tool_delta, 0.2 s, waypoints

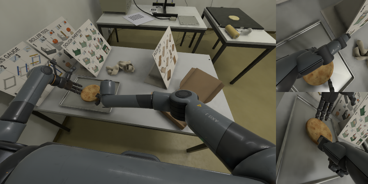R -198 618 390, 19 98 4, -69 10 71, 0, tips 58 90 67, 30 119 118, 6 40 65, -13 38 60. L -358 537 437, 92 38 10, 39 -87 -31, 94, tips 118 -39 51, 34 -145 94, 6 -154 100, -22 -147 94. Base. Camera 1360, 0 82 58, 100 0 0

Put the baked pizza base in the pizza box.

R507507498497503500500t500500500i500501499m500500500r500500500 L500506507495500499498t499500500i501500499m500505506r500495492 B500500500
